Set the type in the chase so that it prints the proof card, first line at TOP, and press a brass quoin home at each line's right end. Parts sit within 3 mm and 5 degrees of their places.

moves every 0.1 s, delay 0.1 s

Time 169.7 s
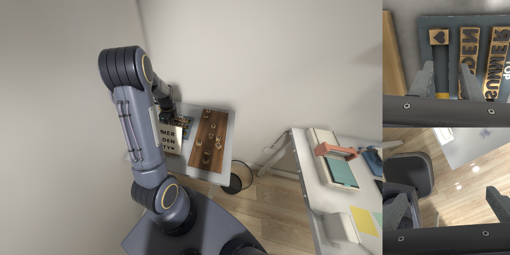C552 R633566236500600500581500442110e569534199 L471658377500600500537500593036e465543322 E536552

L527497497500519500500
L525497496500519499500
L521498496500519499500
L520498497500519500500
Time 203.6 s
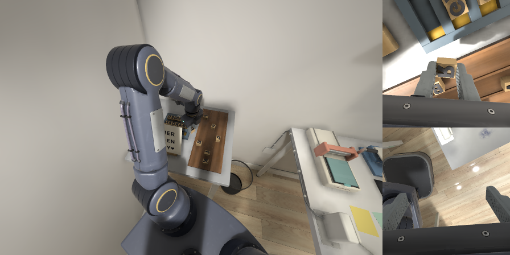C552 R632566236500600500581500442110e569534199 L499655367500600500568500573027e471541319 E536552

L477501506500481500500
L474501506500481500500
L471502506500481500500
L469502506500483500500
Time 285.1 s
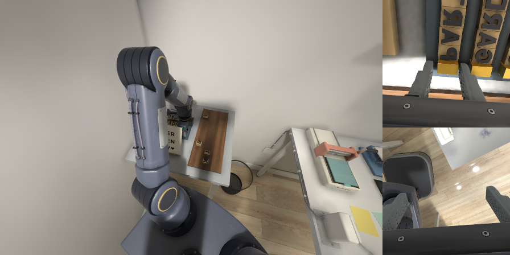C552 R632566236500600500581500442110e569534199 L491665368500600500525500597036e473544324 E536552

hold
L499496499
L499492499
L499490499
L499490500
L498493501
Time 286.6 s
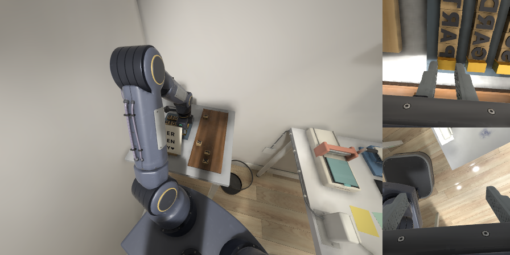C552 R633566236500600500581500442110e569534199 L490660369500600500524500597016e471542322 E536552

hold
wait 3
L500501499
L500503499
L499504499
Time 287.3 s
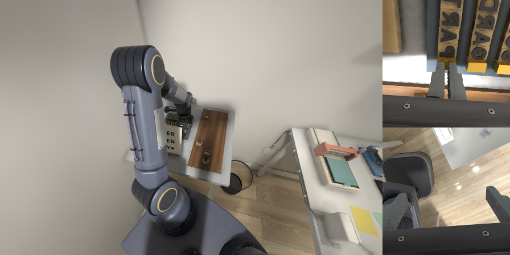C552 R633566236500600500581500442110e569534199 L491661369500600500524500597004e471542322 E536552

L498504500
L499504500
L500504500
L500505499
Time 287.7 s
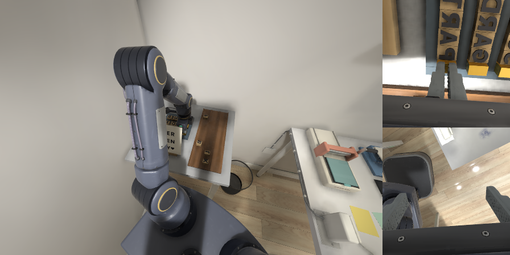C552 R633566236500600500581500442110e569534199 L490663369500600500524500597004e472543323 E536552

L500506499
L500508499
L500509499
L499510499
L499512499
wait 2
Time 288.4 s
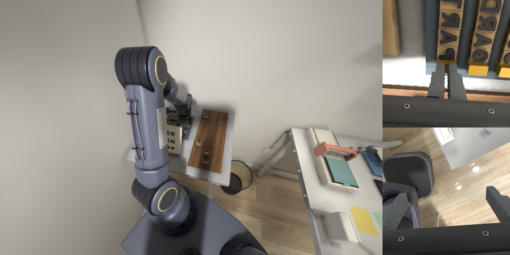C552 R633566236500600500581500442110e569534200 L490663370500600500525500597004e472543324 E536552

hold
L499507499
L499502499
L499497499
L500492500
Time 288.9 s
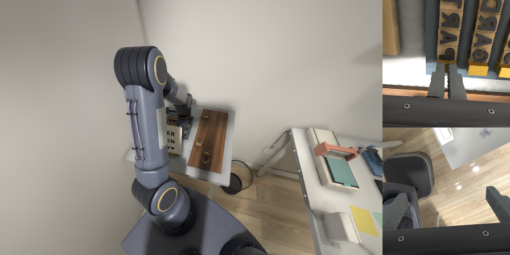C552 R633566236500600500581500442110e569534200 L490662369500600500525500597004e472543323 E536552

L501489504
L502490510
L503495518
L504499522
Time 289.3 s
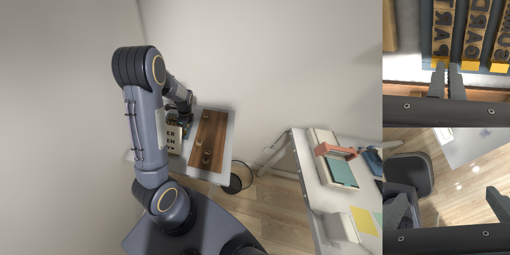C552 R633566236500600500581500442110e569534199 L491659372500600500525500597004e472542322 E536552

L505502520
L505504514
L502505508
L500506502
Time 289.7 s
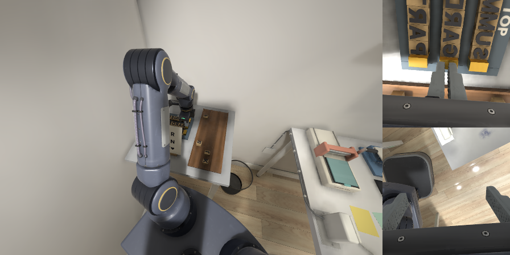C552 R632566236500600500581500442110e569534199 L493660380500600500525500597004e475546327 E536552

L500505500
L500505499
L500504500
L500504499
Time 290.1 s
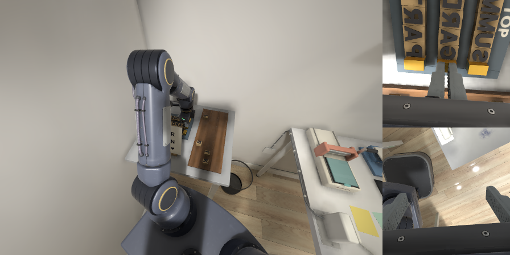C552 R632566236500600500581500442110e569534199 L493663380500600500524500597004e476547329 E536552

L500505499
L499507499
L499508499
L499510499
L499511499
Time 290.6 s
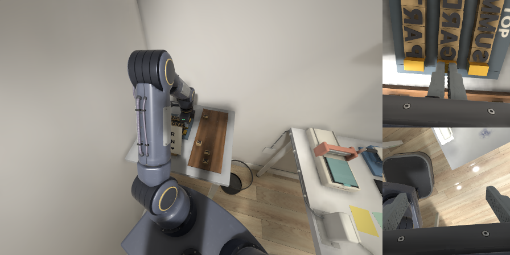C552 R633566236500600500581500442110e569534200 L493663381500600500524500597004e476547330 E536552

L499512499
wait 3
L499507499
L499502499
L499497499
L499492499
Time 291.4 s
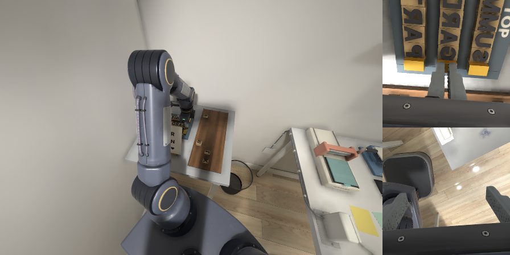C552 R633566236500600500581500442110e569534200 L493663380500600500524500597004e476547329 E536552

L500489504
L502491510
L504495518
L505499523
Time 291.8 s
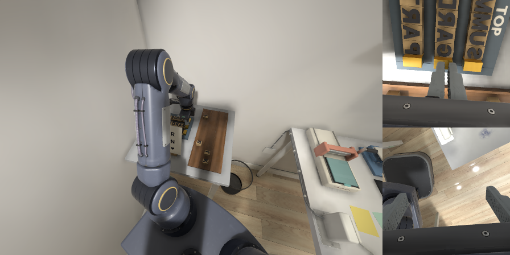C552 R632566236500600500581500442110e569534199 L494659382500600500524500597004e475546328 E536552

L504502521
L503504514
L501505506
L500505501
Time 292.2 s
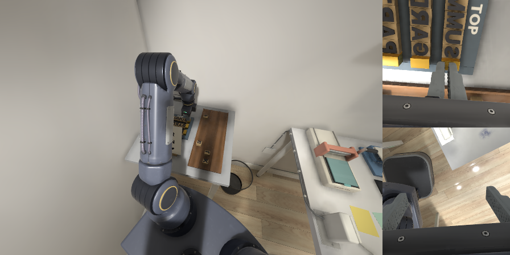C552 R632566236500600500581500442110e568534199 L495660391500600500524500597004e478551334 E536552

L500505500
L500505500
L500504500
L499504499
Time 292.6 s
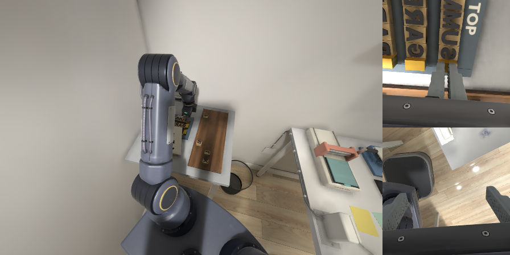C552 R632566236500600500581500442110e569534199 L496662391500600500525500597004e479552335 E536552

L500505499
L500507499
L500508499
L500510499
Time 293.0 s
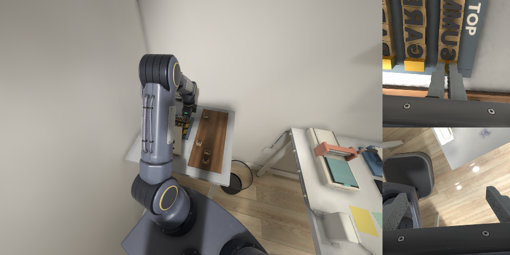C552 R633566236500600500581500442110e569534200 L496663391500600500525500597004e479552335 E536552

L500511499
L500512499
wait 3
L500508499
L501503499e497501501
L501496499
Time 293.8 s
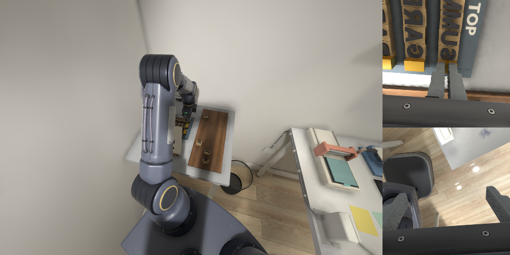C552 R633566236500600500581500442110e569534200 L496663392500600500525500597004e479552336 E536552

L501490499500499500513
L500483499
L498480499500500500530
L498478496
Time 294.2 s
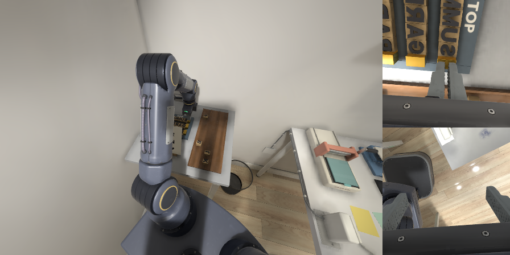C552 R633566236500600500581500442110e569534199 L496659391500600500524500597004e478551333 E536552

L498477492500500500540
L498476490500500500534
L498476489500500500537
L499476489
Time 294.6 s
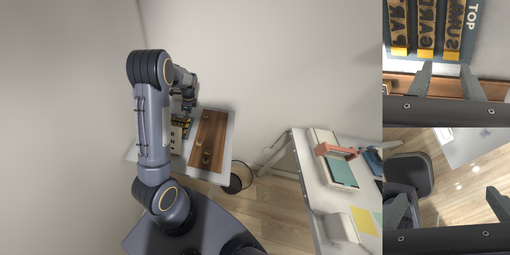C552 R632566236500600500581500442110e569534199 L495648388500600500524500597053e474545326 E536552

L499477489500500500525
L500477489
L500477489500500500516
L500478489
